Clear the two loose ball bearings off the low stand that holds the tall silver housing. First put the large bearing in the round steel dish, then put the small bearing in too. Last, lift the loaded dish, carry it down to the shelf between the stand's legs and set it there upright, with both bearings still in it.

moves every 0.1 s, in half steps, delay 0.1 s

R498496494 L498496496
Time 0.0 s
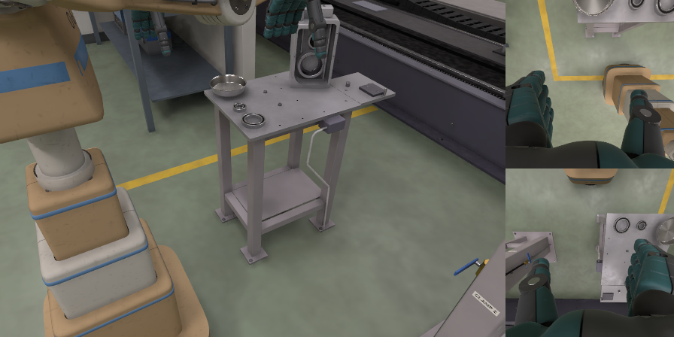C539 R530582493500600500452500588157t500404681i543593684m514593684r486593684l457593684e483542429 L417607557500600500548500412156t500597680i543407683m514407683r486407683l457407683e338561545

R498502494 L498502496
R498516494e502504506 L497516497e510528498
R496534495e502524506 L497532499e509542501
R496540495e502532506 L499538498e509548501
R497532497e502526506 L499532498e509544501
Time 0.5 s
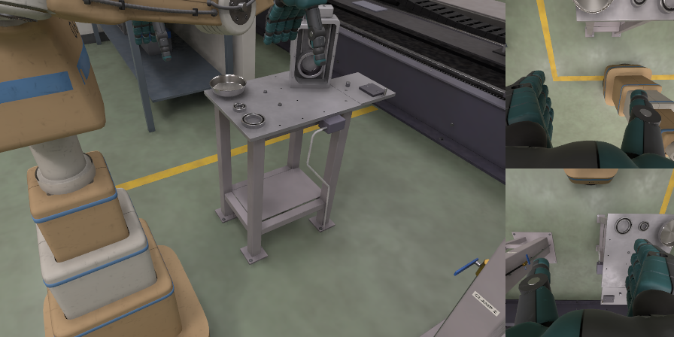C539 R530588493500600500452500588157t500404681i543593684m514593684r486593684l457593684e483546429 L417613557500600499548500412156t500597680i543407683m514407683r486407683l457407683e338565545

R498518496e502512506 L498518496e509530501
R498504494
hold
hold
hold
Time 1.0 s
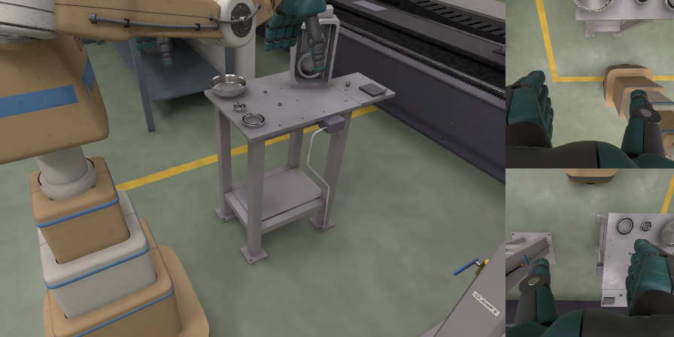C539 R531592493500600500452500588157t500404681i543593684m514593684r486593684l457593684e483552429 L418617557500600500548500412156t500597680i543407683m514407683r486407683l457407683e338570545

hold
R502506488 L510508494500504500500t500499500i500501500m500501500r500501500l500501500
R508516477 L525522487500510500500t500497500i500503500m500503500r500503500l500503500
R518532460 L545542479502518499500t500497501i500501500m500501500r500501500l500501500
R527546445 L564558471502524499500t500492503i500503501m500503501r500503501l500503501
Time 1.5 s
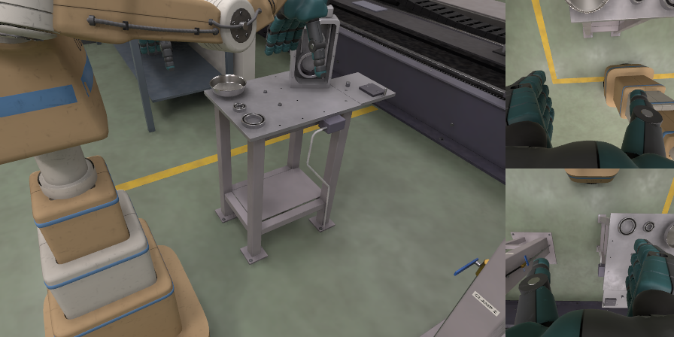C539 R532595490500600500452500588157t500404681i543593684m514593684r486593684l457593684e484554428 L421621556500600499543499410156t500595681i543409684m514409684r486409684l457409684e342576543

R531554439 L574568469502528499500t500496500i500504500m500504500r500504500l500504500
R532554437 L578572468504528498500t500495502i500503501m500503501r500503501l500503501
R532554435 L581568466504528498500t500502498i500500499m500500499r500500499l500500499
R533554432 L582556464503530501500t500499498i500504499m500504499r500504499l500504499
R532556435 L583544466504532500500i500504499m500504499r500504499l500504499
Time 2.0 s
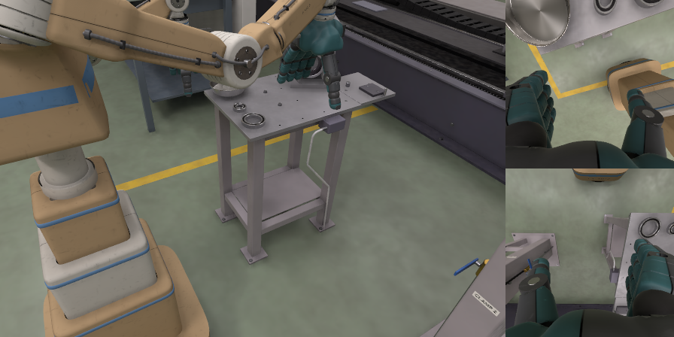C539 R542610474500600500452500588157t500404681i543593684m514593684r486593684l457593684e486567418 L443640548500600499518499402153t500590682i543411684m514411684r486411684l457411684e366601524

R530552442 L581534466504532498500t500495499i500506500m500506500r500506500l500506500
R522538459 L584524467504534498500i500505500m500505500r500505500l500505500
R513522473 L586514467504538498500t500494500i500505500m500505500r500505500l500505500
R505508485 L591508463503538497500i500505500m500505500r500505500l500505500
L593506459503538497500t500494500i500505500m500505500r500505500l500505500
